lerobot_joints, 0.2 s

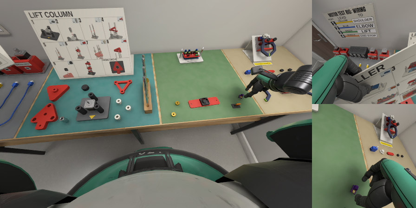R joints 44 112 -68 127 43 -44 84, 361 -486 904, 1 0 -100, 82 -57 1, 19, tips 15 23 125, 15 71 126, 6 43 74, -10 40 66, -22 39 59. L joints 124 80 -55 65 66 -115 18, 343 626 1323, 7 -27 -96, -79 -60 11, 0, tips 15 -35 124, 20 -48 125, 4 -48 124, -13 -48 123, -28 -49 109. Torso joints 278. Base. Head -6 56. Camera 107 -6 1315, 49 -6 -87, -10 -99 1
{"right_j1.pos": 43.6, "right_j2.pos": 111.8, "right_j3.pos": -67.7, "right_j4.pos": 126.8, "right_j5.pos": 43.0, "right_j6.pos": -44.0, "right_j7.pos": 83.7, "right_grip.pos": 20, "right_thumb_x.pos": 14.8, "right_thumb_y.pos": 22.7, "right_thumb_z.pos": 124.6, "right_index_x.pos": 14.9, "right_index_y.pos": 70.7, "right_index_z.pos": 125.7, "right_middle_x.pos": 6.3, "right_middle_y.pos": 43.4, "right_middle_z.pos": 74.1, "right_ring_x.pos": -10.1, "right_ring_y.pos": 40.1, "right_ring_z.pos": 65.8, "right_little_x.pos": -21.6, "right_little_y.pos": 38.8, "right_little_z.pos": 59.5, "left_j1.pos": 124.0, "left_j2.pos": 80.2, "left_j3.pos": -54.6, "left_j4.pos": 65.3, "left_j5.pos": 66.3, "left_j6.pos": -115.1, "left_j7.pos": 17.6, "left_grip.pos": 0, "left_thumb_x.pos": 15.0, "left_thumb_y.pos": -35.5, "left_thumb_z.pos": 124.1, "left_index_x.pos": 20.2, "left_index_y.pos": -47.9, "left_index_z.pos": 124.8, "left_middle_x.pos": 4.0, "left_middle_y.pos": -48.2, "left_middle_z.pos": 124.0, "left_ring_x.pos": -13.0, "left_ring_y.pos": -48.1, "left_ring_z.pos": 122.8, "left_little_x.pos": -27.5, "left_little_y.pos": -49.2, "left_little_z.pos": 109.3, "t1.pos": 278.2, "forward.pos": 0.0, "left.pos": 0.0, "turn_left.pos": 0.0, "pan.pos": -5.8, "tilt.pos": 55.6}

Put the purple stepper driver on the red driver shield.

{"right_j1.pos": 43.0, "right_j2.pos": 109.6, "right_j3.pos": -68.4, "right_j4.pos": 125.7, "right_j5.pos": 41.1, "right_j6.pos": -44.8, "right_j7.pos": 85.2, "right_grip.pos": 20, "right_thumb_x.pos": 14.6, "right_thumb_y.pos": 22.5, "right_thumb_z.pos": 124.5, "right_index_x.pos": 14.7, "right_index_y.pos": 70.3, "right_index_z.pos": 125.7, "right_middle_x.pos": 6.2, "right_middle_y.pos": 43.9, "right_middle_z.pos": 73.9, "right_ring_x.pos": -10.2, "right_ring_y.pos": 40.0, "right_ring_z.pos": 65.7, "right_little_x.pos": -21.4, "right_little_y.pos": 38.8, "right_little_z.pos": 59.5, "left_j1.pos": 124.1, "left_j2.pos": 80.1, "left_j3.pos": -54.5, "left_j4.pos": 65.3, "left_j5.pos": 66.2, "left_j6.pos": -115.2, "left_j7.pos": 17.6, "left_grip.pos": 0, "left_thumb_x.pos": 16.3, "left_thumb_y.pos": -56.7, "left_thumb_z.pos": 116.0, "left_index_x.pos": 19.2, "left_index_y.pos": -31.3, "left_index_z.pos": 116.6, "left_middle_x.pos": 4.5, "left_middle_y.pos": -43.5, "left_middle_z.pos": 121.6, "left_ring_x.pos": -12.2, "left_ring_y.pos": -46.3, "left_ring_z.pos": 121.9, "left_little_x.pos": -27.5, "left_little_y.pos": -49.8, "left_little_z.pos": 109.2, "t1.pos": 278.2, "forward.pos": 0.1, "left.pos": -0.1, "turn_left.pos": 0.0, "pan.pos": -5.8, "tilt.pos": 55.6}
